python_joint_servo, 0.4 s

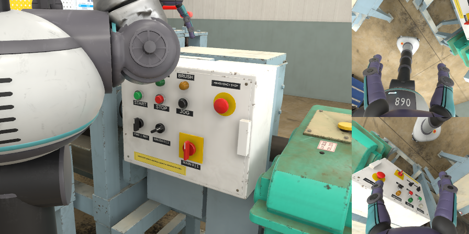R joints 167 -23 -43 112 -153 76 41, 245 -263 1242, 0 0 -100, 0 100 0, 83, tips 0 -50 96, 8 49 97, -8 49 97. L joints 129 7 82 88 129 89 -12, 275 -23 1220, 0 0 -100, 0 -100 0, 83, tips 0 50 96, 8 -49 97, -8 -49 97. Torso joints 447. Camera -440 -129 1280, 93 -21 -30, -21 -98 2
right.servo_j([2.908, -0.410, -0.751, 1.949, -2.670, 1.327, 0.721])
right.gripper.move(0.083)
right.move_thumb(0.000, -0.050, 0.096)
right.move_index(0.008, 0.049, 0.097)
right.move_middle(-0.008, 0.049, 0.097)
left.servo_j([2.255, 0.126, 1.428, 1.541, 2.249, 1.558, -0.208])
left.gripper.move(0.083)
left.move_thumb(0.000, 0.050, 0.096)
left.move_index(0.008, -0.049, 0.097)
left.move_middle(-0.008, -0.049, 0.097)
torso.move(0.447)

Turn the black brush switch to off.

right.servo_j([2.856, -0.395, -0.681, 2.033, -2.616, 1.095, 0.588])
right.gripper.move(0.063)
right.move_thumb(0.000, -0.035, 0.096)
right.move_index(0.008, 0.035, 0.097)
right.move_middle(-0.008, 0.035, 0.097)
left.servo_j([2.255, 0.126, 1.428, 1.542, 2.249, 1.557, -0.208])
